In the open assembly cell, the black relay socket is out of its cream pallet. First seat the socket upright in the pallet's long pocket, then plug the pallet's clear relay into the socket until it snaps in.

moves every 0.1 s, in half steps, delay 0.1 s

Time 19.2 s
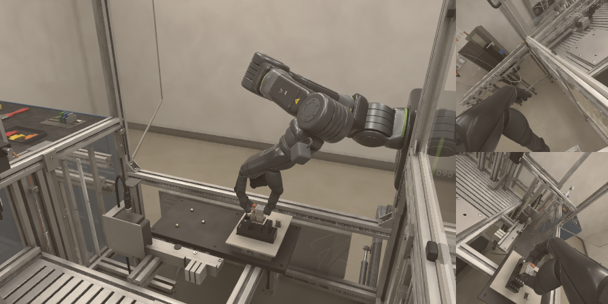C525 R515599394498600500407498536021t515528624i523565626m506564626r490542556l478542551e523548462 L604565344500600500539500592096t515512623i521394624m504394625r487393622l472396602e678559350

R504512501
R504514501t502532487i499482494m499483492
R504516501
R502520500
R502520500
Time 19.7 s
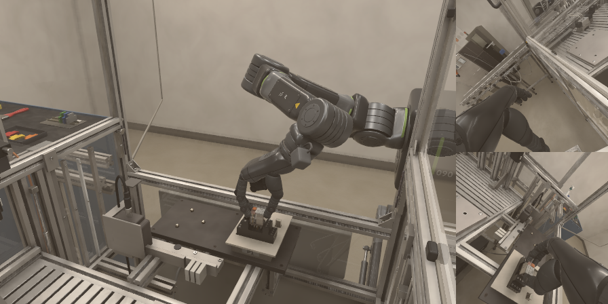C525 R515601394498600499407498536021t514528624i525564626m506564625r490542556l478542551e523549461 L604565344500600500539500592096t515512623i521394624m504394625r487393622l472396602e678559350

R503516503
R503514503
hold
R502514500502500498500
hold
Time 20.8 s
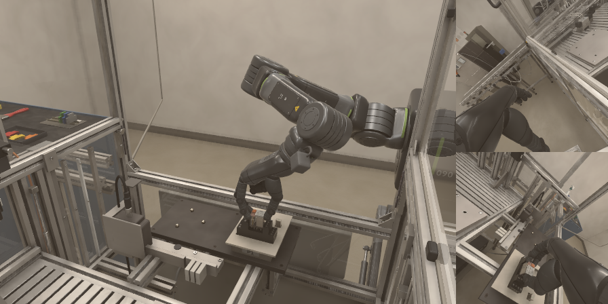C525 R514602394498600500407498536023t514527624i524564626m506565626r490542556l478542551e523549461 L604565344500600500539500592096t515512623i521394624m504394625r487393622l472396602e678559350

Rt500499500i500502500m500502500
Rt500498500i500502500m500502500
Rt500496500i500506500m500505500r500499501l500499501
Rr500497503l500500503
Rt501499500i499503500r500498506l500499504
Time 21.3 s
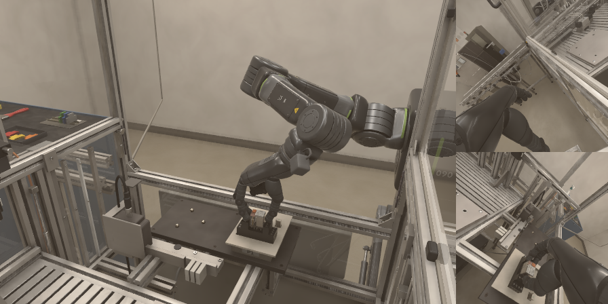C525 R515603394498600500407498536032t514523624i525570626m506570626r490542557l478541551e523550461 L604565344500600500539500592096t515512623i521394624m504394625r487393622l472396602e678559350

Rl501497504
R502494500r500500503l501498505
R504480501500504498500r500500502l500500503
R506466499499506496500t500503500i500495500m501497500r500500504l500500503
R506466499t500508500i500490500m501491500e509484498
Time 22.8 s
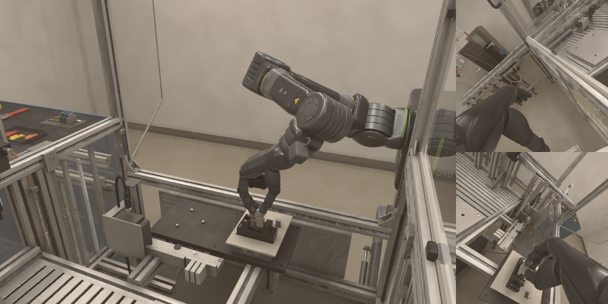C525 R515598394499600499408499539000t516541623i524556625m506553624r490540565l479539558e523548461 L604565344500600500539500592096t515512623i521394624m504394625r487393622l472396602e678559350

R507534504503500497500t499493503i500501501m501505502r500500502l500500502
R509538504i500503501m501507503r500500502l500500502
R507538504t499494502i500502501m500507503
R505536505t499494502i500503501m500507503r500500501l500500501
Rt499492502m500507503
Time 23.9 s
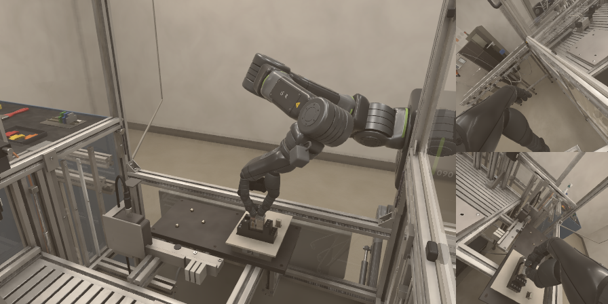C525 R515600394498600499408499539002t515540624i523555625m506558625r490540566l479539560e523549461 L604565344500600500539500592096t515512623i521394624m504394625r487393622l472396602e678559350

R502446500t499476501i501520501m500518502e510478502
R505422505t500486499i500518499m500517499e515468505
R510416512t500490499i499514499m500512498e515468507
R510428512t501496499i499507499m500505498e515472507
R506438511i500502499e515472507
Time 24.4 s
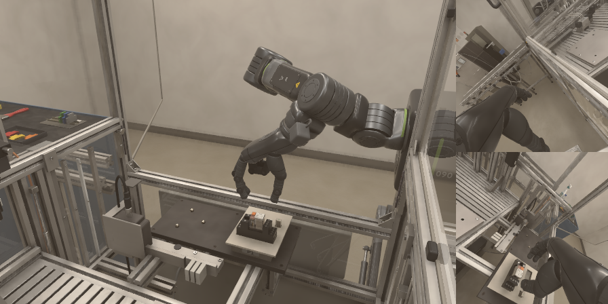C525 R516587395500600500408500539048t514515625i524578626m506579626r490540566l479539560e526543463 L604565344500600500539500592096t515512623i521394624m504394625r487393622l472396602e678559350

R505458507e515474505
R503476505
hold
hold
hold
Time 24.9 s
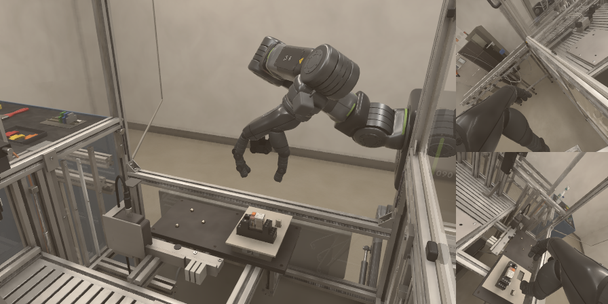C525 R516580396500600500408500539050t515514624i524579625m506579625r490540566l479539560e528540464 L604565344500600500539500592096t515512623i521394624m504394625r487393622l472396602e678559350

hold
hold
R504500501
hold
hold
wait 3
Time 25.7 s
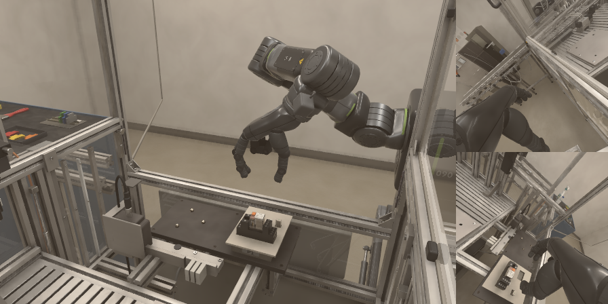C525 R516580396500600500408500539050t515514624i524579625m506579625r490540566l479539560e528540464 L604565344500600500539500592096t515512623i521394624m504394625r487393622l472396602e678559350

hold
hold
hold
hold
hold
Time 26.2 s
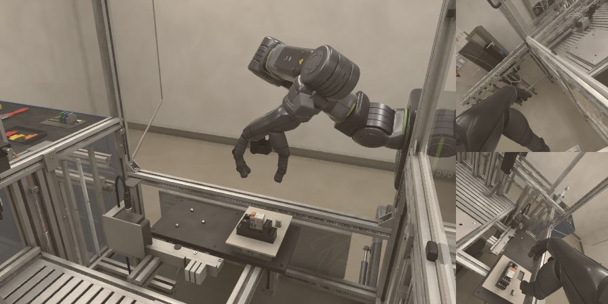C525 R516580396500600500408500539050t515514624i524579625m506579625r490540566l479539560e528540464 L604565344500600500539500592096t515512623i521394624m504394625r487393622l472396602e678559350

done
